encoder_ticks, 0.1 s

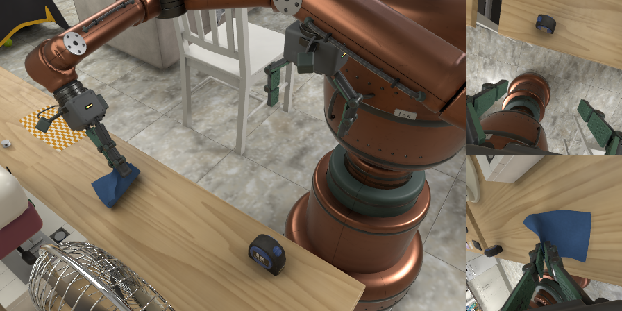R joints 53 76 -36 82 119 -83 16, 638 -406 814, 2 61 -79, -3 -79 -61, 5. L joints 104 29 -58 97 -81 105 -87, 426 -75 984, 0 0 -100, 0 -100 0, 138. Torso joints 257. Camera 971 173 1466, -56 -43 -71, -61 80 -1
2647,2916,1636,2981,3402,1105,2227,5,3227,2374,1392,3157,1130,3245,1055,138,257

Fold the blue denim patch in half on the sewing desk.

2647,2916,1636,2981,3403,1106,2227,0,3227,2373,1392,3157,1130,3245,1055,138,257
